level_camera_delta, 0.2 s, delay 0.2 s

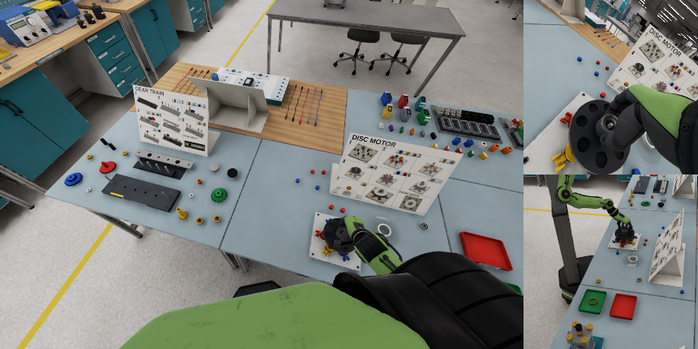R 311 761 239, 0 100 0, 25 0 97, 34, tips 15 22 124, 24 71 125, 6 71 125, -10 42 56. Base. Head -10 56. Camera 856, 0 83 56, 100 0 0

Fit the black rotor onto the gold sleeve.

R499507500500499500485t503528491i498485496m500487496r500500500 B500500500
